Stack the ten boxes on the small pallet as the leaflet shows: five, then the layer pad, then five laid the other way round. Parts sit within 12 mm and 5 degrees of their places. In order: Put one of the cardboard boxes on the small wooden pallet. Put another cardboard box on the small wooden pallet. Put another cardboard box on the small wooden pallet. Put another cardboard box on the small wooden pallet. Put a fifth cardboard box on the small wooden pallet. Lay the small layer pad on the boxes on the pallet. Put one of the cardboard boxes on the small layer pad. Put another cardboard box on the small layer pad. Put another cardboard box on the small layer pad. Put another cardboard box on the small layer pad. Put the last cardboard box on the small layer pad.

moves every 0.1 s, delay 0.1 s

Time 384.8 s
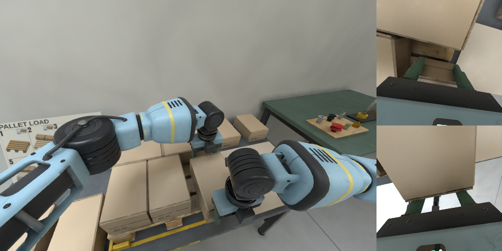C537 R529608290501600498597500525070e605557284 L515607342499600501596501526070e449545303

R484500516 L494503497499503499500
R481503518 L491506499
R483505517 L492507499
R487505515 L497508496
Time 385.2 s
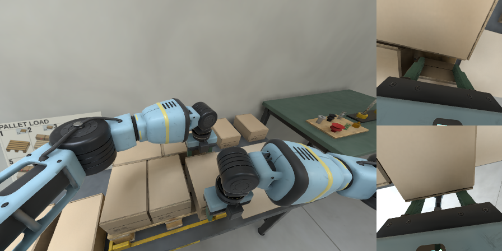C537 R524610293501600498597499525070e601558287 L510609345499600501597501526070e446547303

R491505512 L500507494
R494503511 L503506492
R496501510 L505504491
hold
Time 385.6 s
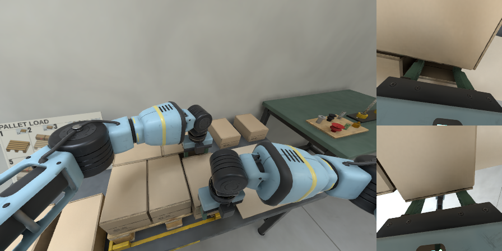C537 R521613295501600499597499525070e597561288 L507613346499600501597501526070e444549303

L507501490
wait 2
R499499505 L506500493
R499499502 L505499497
R500498499 L504491500
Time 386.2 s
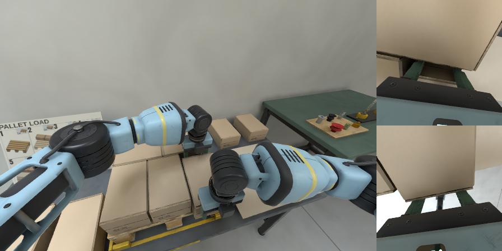C537 R521613295501600499597500525070e597561288 L507613346499600500597501526070e444549303

R501498498 L502481503
R500498500 L501468504e500481501
R499499502 L499465504e500479501
R498499507 L498474505e500485500
